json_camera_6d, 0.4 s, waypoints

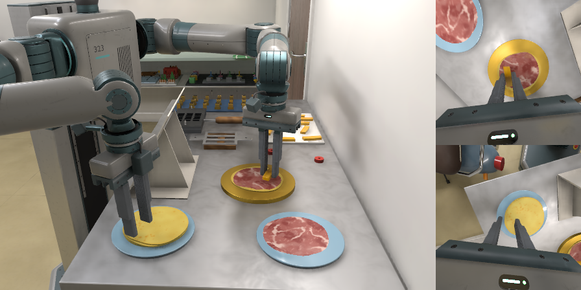R -153 150 707, 5 89 44, 46 -41 79, 36. L 129 64 913, 3 91 40, -89 -16 43, 18. Camera 478, -2 -91 -41
{"right": {"position": [-0.153, 0.150, 0.707], "rotation": [-0.886, -0.168, 0.431, 0.460, -0.414, 0.785], "gripper": 0.036}, "left": {"position": [0.129, 0.064, 0.913], "rotation": [-0.459, 0.370, -0.807, -0.888, -0.164, 0.430], "gripper": 0.018}}

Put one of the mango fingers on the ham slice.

{"right": {"position": [-0.153, 0.150, 0.707], "rotation": [-0.887, -0.168, 0.431, 0.460, -0.414, 0.786], "gripper": 0.036}, "left": {"position": [0.128, 0.077, 0.919], "rotation": [-0.459, 0.370, -0.807, -0.888, -0.165, 0.430], "gripper": 0.015}}
